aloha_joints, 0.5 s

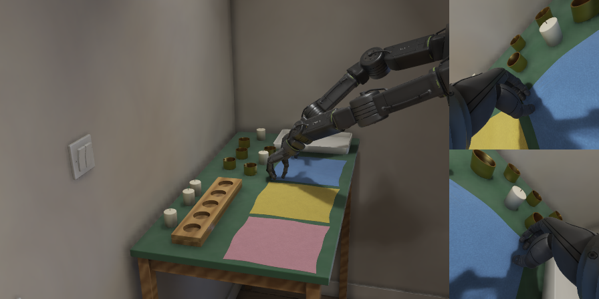R joints 75 25 -122 56 51 -25 72, 654 -214 13, 1 0 -100, 100 0 1, 24, tips 12 16 105, 18 57 105, 3 48 106, -11 43 103, -23 47 92. L joints 63 -7 -101 28 46 -39 63, 657 -7 13, 0 0 -100, -100 0 0, 17, tips 13 -19 104, 18 -50 106, 3 -48 106, -10 -44 103, -23 -47 92. Torso joints 865. Base. Camera 264 1646 749, 32 -88 -35, -95 -32 -5
[1.105, -0.120, -1.760, 0.481, 0.808, -0.675, 1.100, 0.21, 0.013, -0.019, 0.104, 0.018, -0.050, 0.106, 0.003, -0.048, 0.106, -0.010, -0.044, 0.103, -0.023, -0.047, 0.092, 1.301, 0.439, -2.133, 0.977, 0.897, -0.433, 1.256, 0.30, 0.012, 0.016, 0.105, 0.018, 0.057, 0.105, 0.003, 0.048, 0.106, -0.011, 0.043, 0.103, -0.023, 0.047, 0.092, 0.865, 0.000, 0.000, 0.000]

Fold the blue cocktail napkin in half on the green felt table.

[1.101, -0.124, -1.761, 0.475, 0.809, -0.675, 1.098, 0.10, 0.012, -0.024, 0.104, 0.018, -0.044, 0.105, 0.004, -0.042, 0.105, -0.010, -0.038, 0.103, -0.023, -0.041, 0.091, 1.296, 0.438, -2.133, 0.978, 0.895, -0.434, 1.259, 0.00, 0.016, 0.052, 0.091, 0.016, 0.038, 0.099, 0.004, 0.038, 0.101, -0.010, 0.044, 0.103, -0.024, 0.046, 0.092, 0.864, 0.000, 0.000, 0.000]
